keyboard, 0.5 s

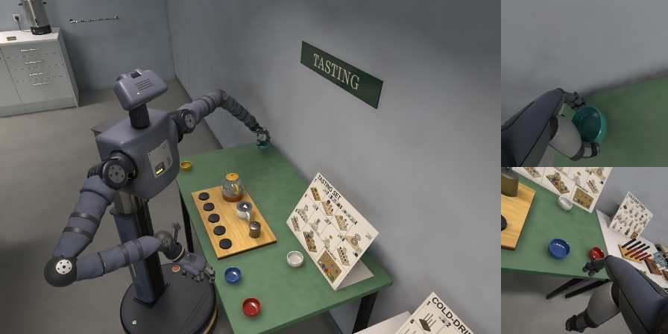R -198 1083 853, 0 100 0, 99 0 -11, 87, tips 15 -4 124, 24 98 125, 6 98 125, -10 40 66, -21 39 59. L 79 1125 1907, 0 100 0, -68 0 -73, 61, tips 15 -10 125, 24 -85 126, 6 -85 125, -10 -41 57, -21 -41 52. Base. Camera 1186, 0 56 83, 100 0 0

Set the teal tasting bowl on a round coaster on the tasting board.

R> x1 L> d1 r1 s1 x15 ring -1 -2 -1 little 0 -1 -1
